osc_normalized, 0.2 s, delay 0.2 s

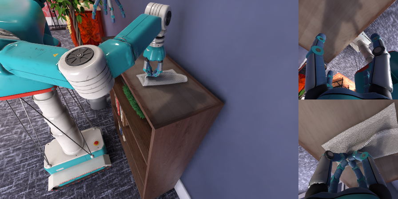R 499 -367 1087, 1 0 -100, 22 -97 0, 6, tips 0 -11 119, 8 0 118, 0 8 118, -8 0 118. L 419 -25 1225, 0 0 -100, 0 -100 0, 126, tips 0 73 123, 73 0 123, 0 -73 123, -73 0 123. Camera 248 -810 1411, 36 64 -68, 90 -43 7

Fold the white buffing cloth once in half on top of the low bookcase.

[-0.027, 0.026, -0.017, -0.002, 0.000, 0.234, 1.00, 0.000, 0.000, 0.000, 0.000, 0.000, 0.000, 0.000, 0.000, 0.000, 0.000, 0.000, 0.000, 0.000, 0.000, 0.000, 0.000, 0.000, 0.000, -1.00, 0.000, 0.000, 0.000, 0.000, 0.000, 0.000, 0.000, 0.000, 0.000, 0.000, 0.000, 0.000]
